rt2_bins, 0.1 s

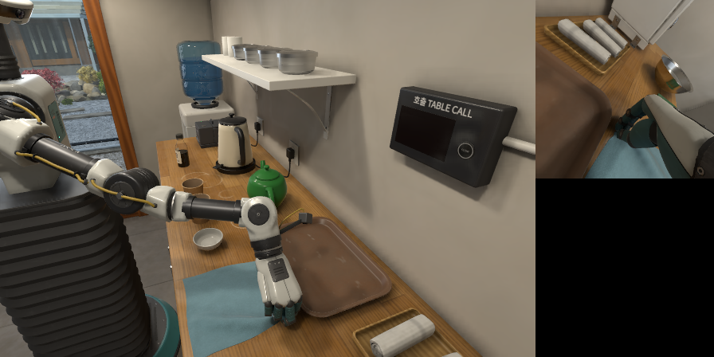R 537 -633 16, 0 1 -100, 2 -100 -1, 0, tips 15 40 125, 24 51 126, 7 52 126, -10 40 60, -21 40 54. Camera 357 -1011 555, 32 83 -46, 93 -36 -1

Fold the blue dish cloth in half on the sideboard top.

0 128 128 129 126 128 128 255 128 128 128 128 128 128 128 128 128 128 128 127 128 128 128
